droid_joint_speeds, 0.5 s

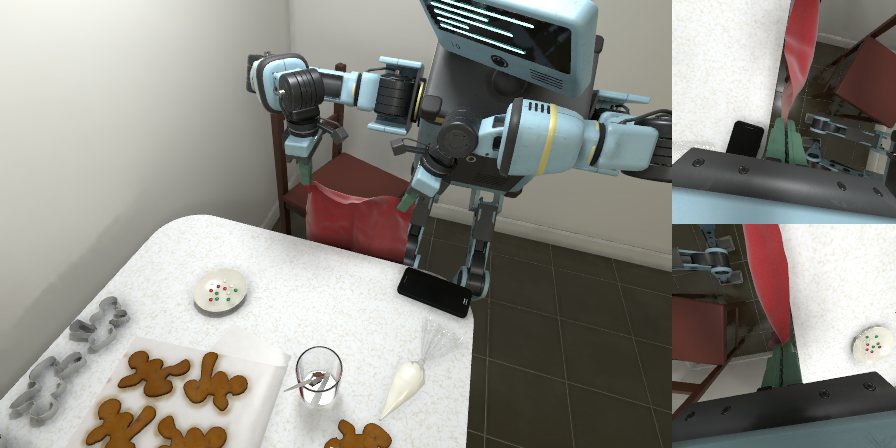R joints 148 83 -90 126 107 -104 133, 382 -381 178, 2 4 -100, 100 5 3, 2. L joints 150 0 -96 98 -67 62 3, 387 -153 169, -2 -33 -94, -100 4 0, 2. Torso joints 277. Camera 1030 -127 722, -68 -19 -70, -30 95 4

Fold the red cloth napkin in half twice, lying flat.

[-0.33, -0.28, -0.14, -0.34, -0.32, 0.28, -0.13, 0.97, -0.29, 0.01, -0.17, -0.25, -0.17, -0.13, -0.24, 1.00, 0.000]
